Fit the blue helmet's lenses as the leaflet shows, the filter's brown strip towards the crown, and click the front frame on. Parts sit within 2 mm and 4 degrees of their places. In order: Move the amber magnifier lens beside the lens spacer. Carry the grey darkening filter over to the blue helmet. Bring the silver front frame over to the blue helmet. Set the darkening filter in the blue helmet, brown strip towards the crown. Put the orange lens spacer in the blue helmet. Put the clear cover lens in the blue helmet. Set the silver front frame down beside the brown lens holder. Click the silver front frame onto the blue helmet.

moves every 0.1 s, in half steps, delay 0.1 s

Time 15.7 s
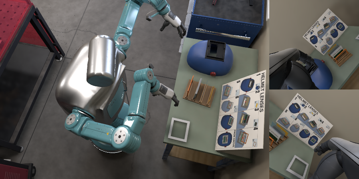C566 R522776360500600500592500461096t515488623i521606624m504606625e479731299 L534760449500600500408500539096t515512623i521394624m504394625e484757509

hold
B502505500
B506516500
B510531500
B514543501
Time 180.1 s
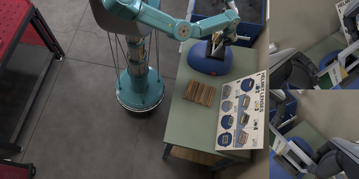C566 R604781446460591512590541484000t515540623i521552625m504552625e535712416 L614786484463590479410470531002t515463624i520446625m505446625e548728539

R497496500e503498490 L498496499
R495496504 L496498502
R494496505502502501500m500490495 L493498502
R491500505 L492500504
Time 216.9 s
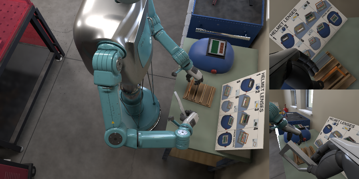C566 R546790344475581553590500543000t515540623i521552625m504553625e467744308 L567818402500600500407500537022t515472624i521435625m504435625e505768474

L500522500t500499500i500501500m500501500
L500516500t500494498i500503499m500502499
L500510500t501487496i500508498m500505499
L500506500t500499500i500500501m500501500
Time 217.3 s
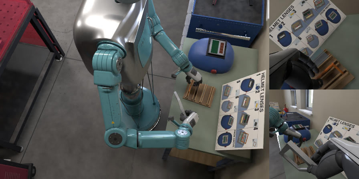C566 R546790344475581553590500543000t515540623i521552625m504553625e467744308 L567822403500600500407500537015t516467624i521437625m504437625e505768473

Lt500496499i500502500m500502500
Lt499510503i500495502m500497501
hold
Li500497501
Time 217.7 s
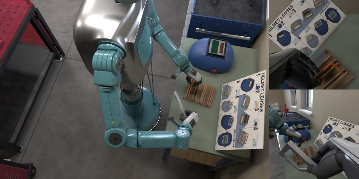C566 R546790344475581553590500543000t515540623i521552625m504553625e467744308 L567823402500600500407500537008t516463623i521440625m504439625e505768473

Rm501489494
hold
hold
hold
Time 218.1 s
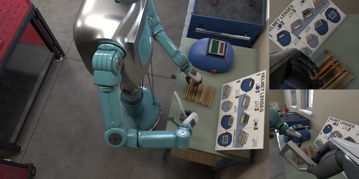C566 R546790344475581553590500543000t515540623i521552625m504553625e467744308 L567823402500600500407500537018t515470624i521437626m504437625e505768473

Lt500495500i500505500m500504500
Lt500494500i500506500m500505500
Lt500494500i500506500m500505500
Lt500495500i500507500m500505500
Lt500495500i500506500m500505500
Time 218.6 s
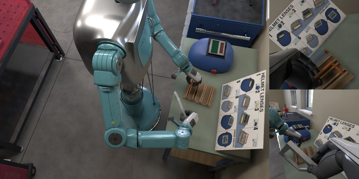C566 R546790344475581553590500543000t515540623i521552625m504553625e467744308 L567823403500600500407500537008t515465625i521442626m504441625e505768473

Lt500495500i500506499m500505500
Lt500499500i500503499m500505500
Lt500495498i500505498m500500499
L500500500t501489496i499507497m500501498
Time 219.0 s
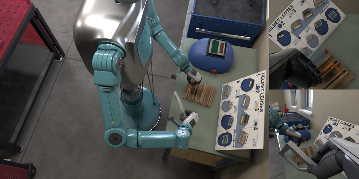C566 R546790344475581553590500543000t515540623i521552625m504553625e467744308 L567823403500600500407500537001t515463625i521447626m504446626e505768473

Lt502484494i499510496m500502498
hold
Lt501487495
Lm500504498
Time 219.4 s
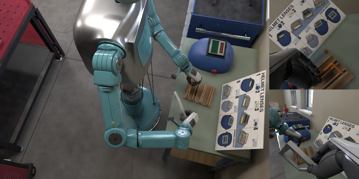C566 R546790344475581553590500543000t515540623i521552625m504553625e467744308 L567823403500600500407500537000t515461624i521447626m504446625e505768473

L500498500
L500494500
L500490500
Rt505535480m501488494 L500484500
L499478502
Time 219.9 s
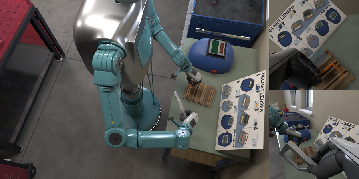C566 R546790344475581553590500543000t515540623i521552625m504553625e467744308 L567821402500600500407500537000t515461624i521447626m504446625e505768473

L499474502e510500510
Ri497478488m498486492 L500474500e516498512
L502474501e517496511
L500476500e514496508
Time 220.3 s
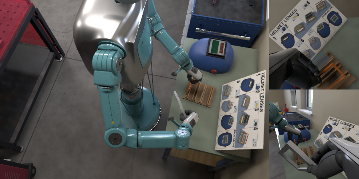C566 R546790344475581553590500543000t516539623i522552624m507552625e467744308 L567816403500600500407500537000t515461624i521447626m504446625e506768475

Rt505536479i497479489m498486492 L500484500
L500492500
Rm499487493
Ri498478488m502492497
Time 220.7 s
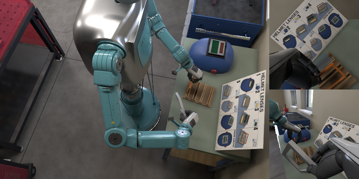C566 R546790344475581553590500543000t515539623i521552625m502551624e467744308 L567813403500600500407500537000t515461624i521447626m504446625e508767476

Ri498477487m503494497
hold
Ri498477488m501490495 L500496500
Rm501488494 L502486504
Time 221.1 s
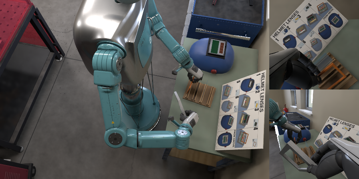C566 R546790344475581553590500543000t515540623i521552624m504553625e467744308 L567813403500600500407500537000t515461624i521447626m504446625e508767476

L504470508500500497500
L509452512498498496500e518496519
Ri497478488m499487492 L512440517498498496500e533492526
L514432521500498497500e534492524
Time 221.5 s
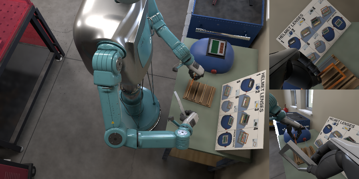C566 R546790344475581553590500543000t515540623i521552625m507552625e467744308 L568805405502600499407502536000t515461624i521448626m504446625e510767478

L516430525500498497500e539488525
Ri497479489m500489494 L519436527498498496500e539484528
L524446531498498496500e530486526
L532458540498496496500e518490526
